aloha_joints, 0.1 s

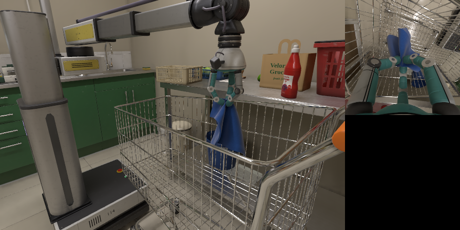R joints 83 232 232 0 -90 -157, 167 -896 970, 0 0 -100, 26 96 0, 5, tips 0 -11 143, 9 3 142, -8 6 143. Torso joints 736. Camera -302 -1211 1112, 61 73 -31, 76 -65 -3
[1.440, 0.232, 0.232, -0.002, -1.571, -2.743, 0.03, 0.000, -0.011, 0.143, 0.009, 0.003, 0.142, -0.008, 0.006, 0.143, 0.736]

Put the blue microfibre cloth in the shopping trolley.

[1.440, 0.232, 0.232, -0.002, -1.571, -2.743, 0.18, 0.000, 0.013, 0.126, -0.021, -0.012, 0.115, 0.021, -0.012, 0.115, 0.708]
